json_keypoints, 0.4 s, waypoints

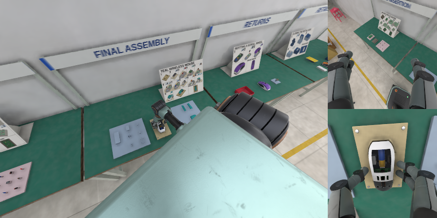R 405 -278 41, 0 0 -100, 34 94 0, 63, tips 0 -41 146, 12 40 147, -12 39 147. L 306 377 700, 63 38 -68, 39 -91 -14, 126, tips 0 75 145, 12 -74 147, -12 -74 147. Base. Head -42 56. Camera 104 -47 814, 42 -38 -83, -67 -74 0
{"right": {"points": [404.9, -278.5, 160.7, 390.7, -317.1, 40.6, 418.6, -239.2, 40.8], "thumb": [0.0, -40.5, 145.6], "index": [11.5, 39.8, 146.8], "middle": [-11.5, 38.7, 146.6]}, "left": {"points": [229.6, 332.0, 781.4, 334.4, 310.7, 690.3, 276.8, 443.5, 710.1], "thumb": [0.0, 75.1, 145.4], "index": [11.5, -74.1, 146.5], "middle": [-11.5, -74.1, 146.5]}, "base": [0.0, 0.0, 0.000], "head": [-0.733, 0.976]}

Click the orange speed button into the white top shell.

{"right": {"points": [404.9, -278.0, 165.7, 389.2, -320.8, 45.6, 420.2, -234.4, 45.8], "thumb": [0.0, -45.8, 145.4], "index": [11.5, 44.7, 146.7], "middle": [-11.5, 44.2, 146.5]}, "left": {"points": [229.5, 332.2, 781.4, 334.3, 310.8, 690.3, 276.7, 443.6, 710.0]}, "base": [0.0, 0.2, 0.000]}
